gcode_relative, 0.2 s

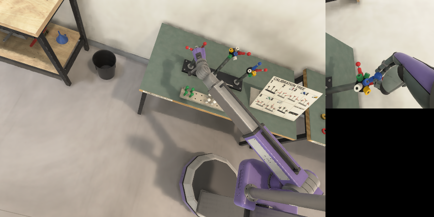R 683 693 1015, 71 -20 -68, 59 69 42, 16, tips 15 32 121, 24 63 123, 6 64 122, -8 29 64, -17 31 56. Base. Camera -174 861 1960, 38 -7 -92, 31 -93 20

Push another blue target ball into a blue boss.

G91 G1 X4.5 Y-1.2 Z-4.1 A0.1 B0.2 C-0.2 S1.3
